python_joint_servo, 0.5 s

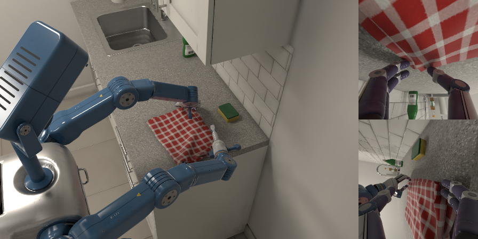R joints 101 -17 41 91 -51 48, 748 151 977, 31 88 -36, 17 -42 -89, 95, tips 0 -57 146, 12 56 147, -12 56 147. L joints 112 8 52 -45 -51 -2, 732 425 934, 19 54 -82, -93 36 2, 35, tips 0 27 145, 12 -25 147, -12 -26 147. Torso joints 718. Camera 253 -686 2095, 25 65 -72, 93 -38 -2
right.servo_j([1.763, -0.297, 0.721, 1.597, -0.883, 0.840])
right.gripper.move(0.095)
right.move_thumb(0.000, -0.057, 0.146)
right.move_index(0.012, 0.056, 0.147)
right.move_middle(-0.012, 0.056, 0.147)
left.servo_j([1.953, 0.136, 0.905, -0.790, -0.884, -0.037])
left.gripper.move(0.035)
left.move_thumb(0.000, 0.027, 0.145)
left.move_index(0.012, -0.025, 0.147)
left.move_middle(-0.012, -0.026, 0.147)
torso.move(0.718)

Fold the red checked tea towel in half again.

right.servo_j([1.751, -0.296, 0.712, 1.592, -0.882, 0.846])
right.gripper.move(0.101)
right.move_middle(-0.012, 0.066, 0.145)
left.servo_j([1.946, 0.136, 0.896, -0.787, -0.887, -0.042])
left.gripper.move(0.023)
left.move_thumb(0.000, 0.020, 0.145)
left.move_index(0.012, -0.019, 0.147)
left.move_middle(-0.012, -0.018, 0.147)
